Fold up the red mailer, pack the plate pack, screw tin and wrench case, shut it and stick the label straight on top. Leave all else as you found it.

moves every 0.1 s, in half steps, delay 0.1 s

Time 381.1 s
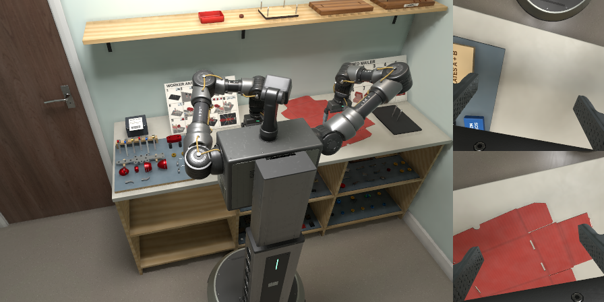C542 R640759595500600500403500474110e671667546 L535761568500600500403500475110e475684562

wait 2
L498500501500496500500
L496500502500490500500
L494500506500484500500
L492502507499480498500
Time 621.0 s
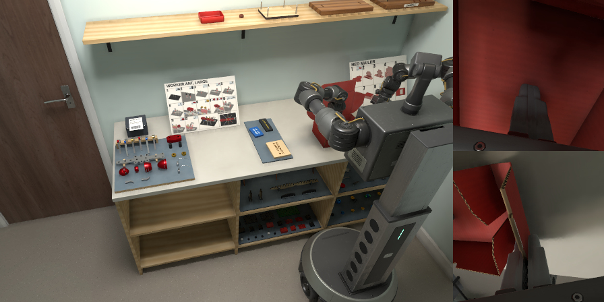C542 R711787640470593478591535521002e783699626 L657809628513599504478499597000e597718599

R483490498506500490514 L495512498
R477482495507500492512 L495514498
R474480494506502499526e486480503
R466480492512504505500 L497516499
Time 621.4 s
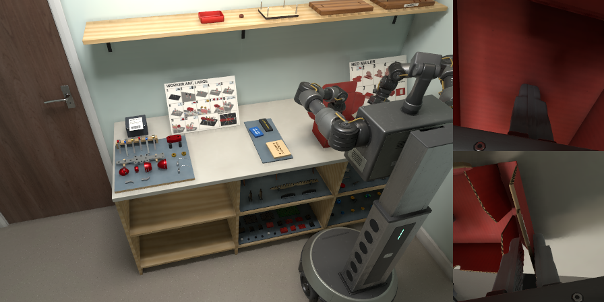C542 R708785640474595481593530522014e778698628 L657809628514599504478499598000e598719599

R456480490518506508526
R449478490522508511500 L497518499
R447478491522508515517
R444480490524510519500
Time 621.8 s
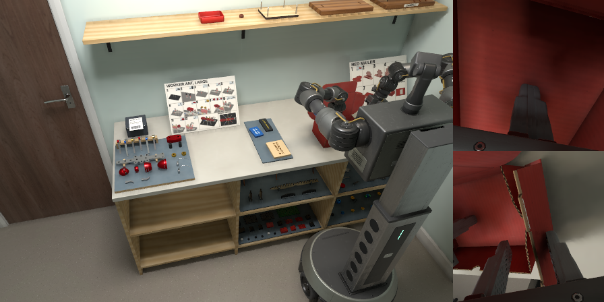C542 R699780637468595495592532522047e778695628 L657809628513599504478499597000e598719599

R443484488522510520500
R443490488520510519500
R446498489518510520500
R451504490512508521500
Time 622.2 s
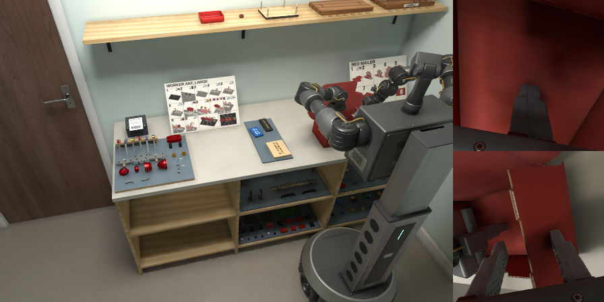C542 R687777635456589513589541521050e777697628 L657809628513599504478499597000e598719599

R458508494505506522500e501530502
R470512496498502522500
R480514497495500523500
R488512500494500522500
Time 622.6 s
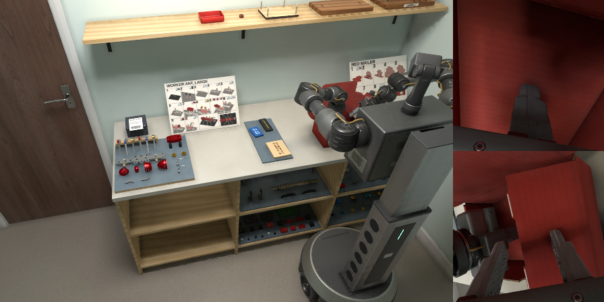C542 R679779633442579517581556519050e780706628 L657809628513599504478499597000e598719599

R494512501495500519500 L497516499
R496510502497500515500
R496510502497500511500
R496508502498500505500
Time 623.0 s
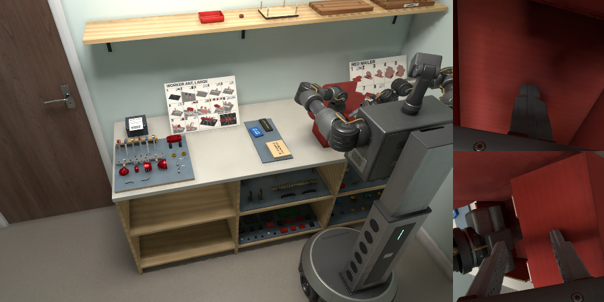C542 R678781633433572515574565517050e786713625 L657809628513599504478499597000e598719599

L497518499
R499504503
hold
R499504503500500500484
R505508504499500498500
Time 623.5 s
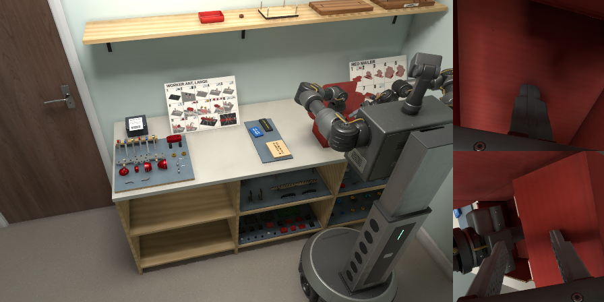C542 R678781633432572515573566517049e786714625 L657809628513599504478499597000e598719599

R508514507500500496469
R511516508501500490500
R508514507502500487480
R507512505504498482500
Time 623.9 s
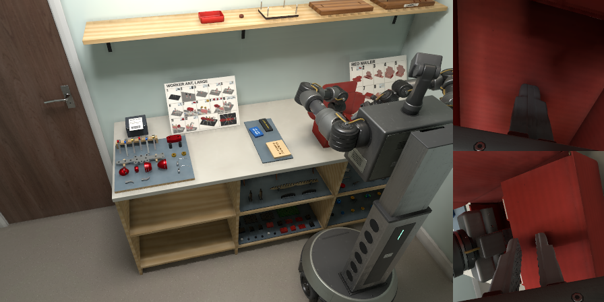C542 R681783633436575516576562518012e786713625 L657809628513599504478499597000e598719599

R505510504506500474500
R504510503508500468500
R501508502507500467500
R498504501507500467500
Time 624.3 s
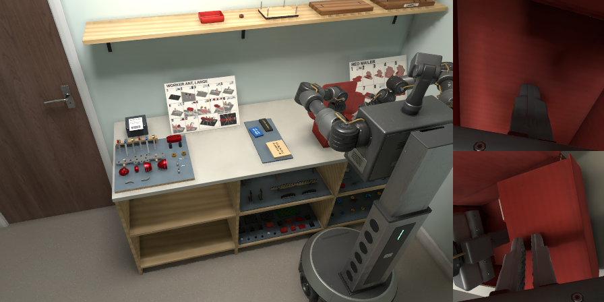C542 R682785634452586519587544521009e773705631 L657809628513599504478499597000e598719599

R499502503507500467517
R505502504506500474500
R513502507504500482536e459468504
R520506507501500490500
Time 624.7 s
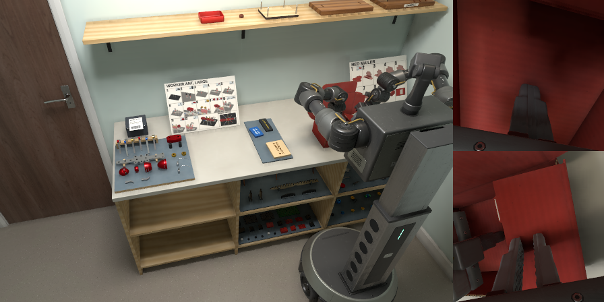C542 R683785634468592523594527522021e761698633 L657809628513599504478499597000e598719599

R522508506500500496538
R522512506500500500500
R518512508500500504516
R513516507497500511500
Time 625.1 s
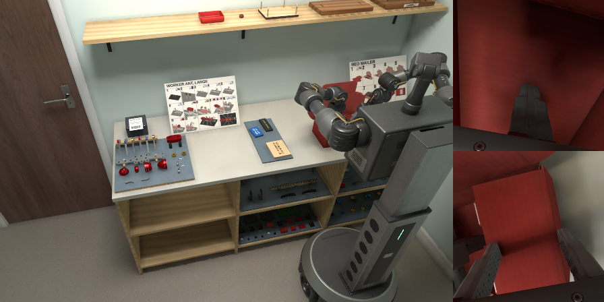C542 R687786635470592524594525522072e762697633 L657809628513599504478499597000e598719599

R506518506494500515500
R499522503495500516500
R494524501496500518500
R491524500
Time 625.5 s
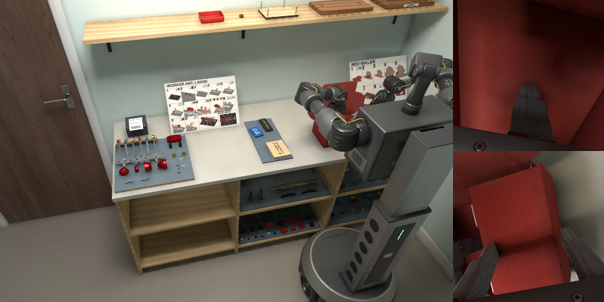C542 R688790635458588521590538521073e774706630 L657809628513599504478499597000e598719599

R493524499
R494516501500500500500
hold
hold
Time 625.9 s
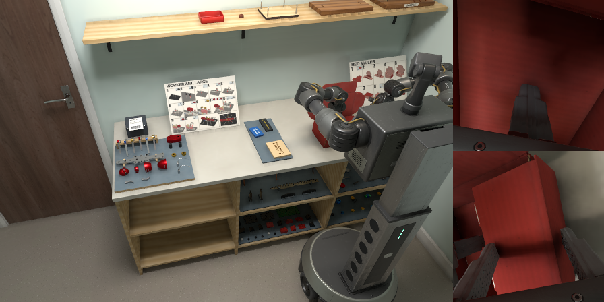C542 R687793635457588520589539521073e775709630 L657809628513599504478499597000e598719599

hold
R499506503501500497495
R497510504501500493500
R496514505501500490500
R496514505501500490496
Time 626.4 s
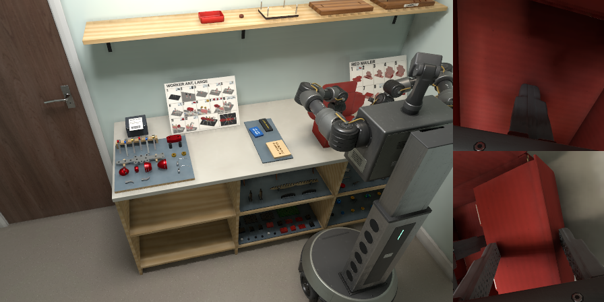C542 R687794635458588521590538521068e773709631 L657809628513599504478499597000e598719599

R498516505501500490500
R500518504501500490495
R500518504503500489500
R499518503503500489500
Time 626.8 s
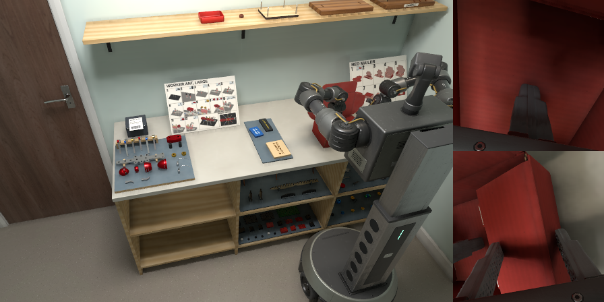C542 R687796635464591522593531522060e768708632 L657809628513599504478499597000e598719599

R500516504503500489494
R502516504503500489500
R502518504501500490500
R504518503500500488490
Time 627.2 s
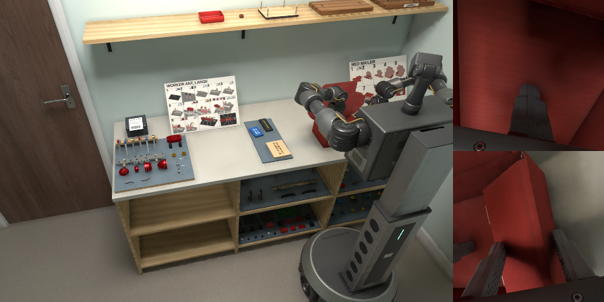C542 R688799635471593524595523522054e761708634 L657809628513599504478499597000e598719599

R506518503502500487493
R503516501502500487492
R505516504502500487500
R507512505504500486484
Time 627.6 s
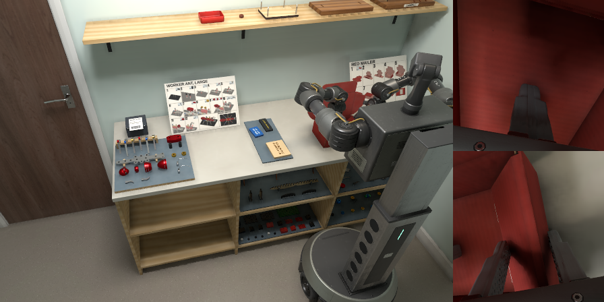C542 R689802635479594526596515523047e755708635 L657809628513599504478499597000e598719599

R507512505504500486500e461490503
R505512504502500487490
R507512505502500487492
R507510505501500490490
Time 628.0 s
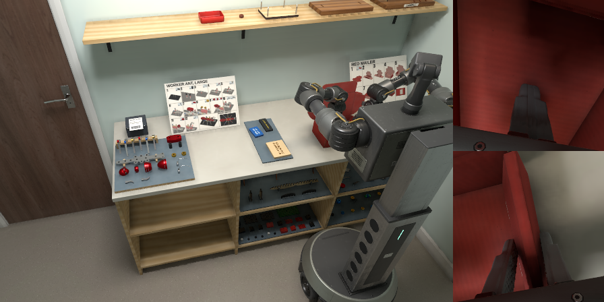C542 R691803636488595528597505523025e748706636 L657809628513599504478499597000e598719599

R510512506501500490490
R512512505501500493487
R513514507502500495500
R514516508503500494500
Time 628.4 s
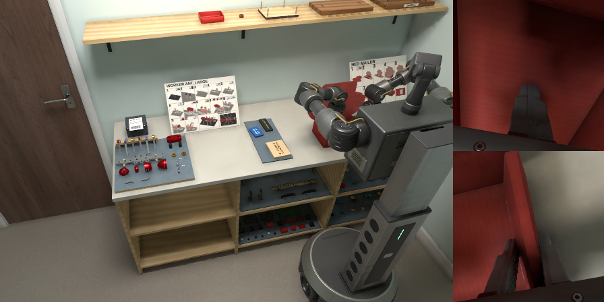C542 R691804636492595529597501523023e746706636 L657809628513599504478499597000e598719599

R500502504500500500500
hold
hold
R499504503501500497490
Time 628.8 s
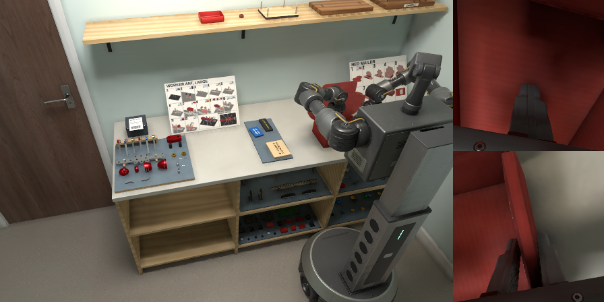C542 R691804636491595528597503522020e747706636 L657809628513599504478499597000e598719599

R499504503501500497490
R499504503501500497490 L497518499
hold
R499500503
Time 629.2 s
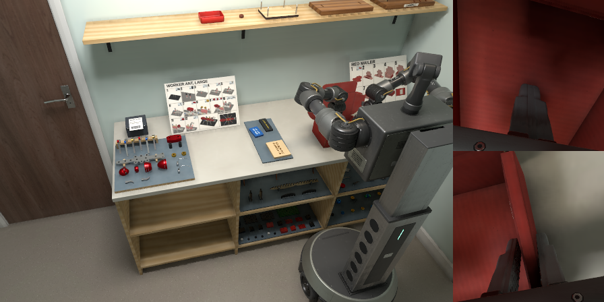C542 R691804636491595528597503522020e747706636 L657809628513599504478499597000e598719599

R500498504
R500494504
R500492504
R499492503500498500492
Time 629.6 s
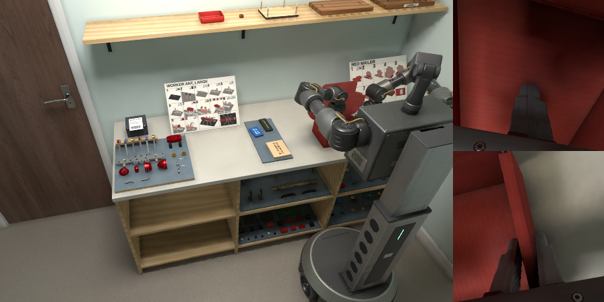C542 R692803636492596528598502522016e746705636 L657809628513599504478499597000e598719599

hold
R498494501
hold
hold
